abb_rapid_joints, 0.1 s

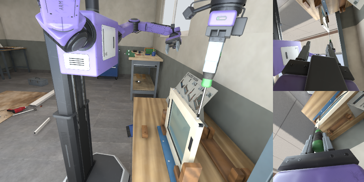R joints 139 52 50 96 -28 -109 95, 505 -299 437, -1 -1 -100, 44 90 -1, 30. L joints 143 66 33 101 12 -85 92, 460 221 439, -12 -85 -52, 89 -33 33, 55. Torso joints 836. Base. Camera 353 -678 496, -11 92 -37, 99 13 5
T_ROB_R: MoveAbsJ [138.7,52.0,50.1,96.0,-27.6,-109.2,94.8], vmax, fine, tool0;
T_ROB_R: g_MoveTo 30.3;
T_ROB_L: MoveAbsJ [142.9,65.8,33.5,101.1,12.4,-85.2,92.1], vmax, fine, tool0;
T_ROB_L: g_MoveTo 55.1;
Set_torso [836.1];
Set_base [0.0,0.0,0.0];

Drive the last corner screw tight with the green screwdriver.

T_ROB_R: MoveAbsJ [144.9,48.2,40.2,95.9,-25.1,-102.6,129.5], vmax, fine, tool0;
T_ROB_R: g_MoveTo 0.0;
T_ROB_L: MoveAbsJ [142.6,65.5,33.6,100.8,12.6,-85.1,91.9], vmax, fine, tool0;
Set_base [-0.1,0.0,0.0];
